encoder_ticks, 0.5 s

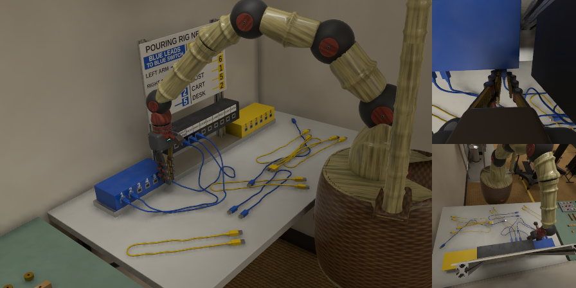R joints -4 40 25 72 0 44 19, 712 47 61, 0 0 -100, -27 -96 0, 14. Torso joints 252. Base. Camera -66 1212 864, 40 -80 -44, -90 -42 -6
2004,2505,2328,2862,2048,2546,2269,14,252,0,0,2048

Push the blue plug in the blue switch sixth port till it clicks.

2007,2519,2322,2844,2041,2544,2272,8,252,0,0,2048
